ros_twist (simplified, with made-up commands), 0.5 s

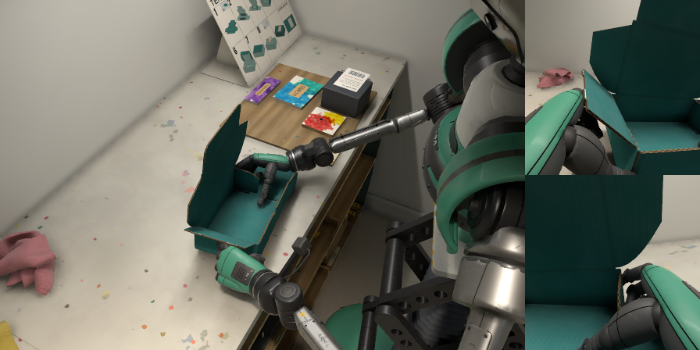R 493 -122 25, 38 74 -55, 92 -24 31, 66, tips 30 -10 122, 20 99 126, 6 44 74, -10 40 66, -21 39 59. L 435 99 77, 27 -72 -64, -94 -6 -32, 50, tips 16 4 124, 20 -78 127, 7 -44 74, -10 -40 66, -21 -39 59. Base. Camera 229 690 906, 18 -69 -70, -96 -28 2

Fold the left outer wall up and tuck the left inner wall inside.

right_twist: {linear: {x: 0.000, y: 0.000, z: 0.000}, angular: {x: 0.00, y: 0.00, z: 0.00}}
right_gripper: {position: 0.053}
right_thumb: {thumb_x: 0.000, thumb_y: 0.000, thumb_z: 0.000}
right_index: {index_x: -0.006, index_y: 0.001, index_z: 0.000}
right_middle: {middle_x: 0.002, middle_y: 0.000, middle_z: 0.000}
right_ring: {ring_x: 0.000, ring_y: 0.000, ring_z: 0.000}
right_little: {little_x: 0.000, little_y: 0.000, little_z: 0.000}
left_twist: {linear: {x: 0.000, y: 0.000, z: 0.000}, angular: {x: 0.00, y: 0.00, z: 0.00}}
left_gripper: {position: 0.049}
left_thumb: {thumb_x: 0.000, thumb_y: -0.005, thumb_z: 0.001}
left_index: {index_x: -0.005, index_y: -0.029, index_z: 0.000}
left_middle: {middle_x: 0.000, middle_y: 0.000, middle_z: 0.000}
left_ring: {ring_x: 0.000, ring_y: 0.000, ring_z: 0.000}
left_little: {little_x: 0.000, little_y: 0.000, little_z: 0.000}
cmd_vel: {linear: {x: 0.000, y: 0.000}, angular: {z: 0.000}}
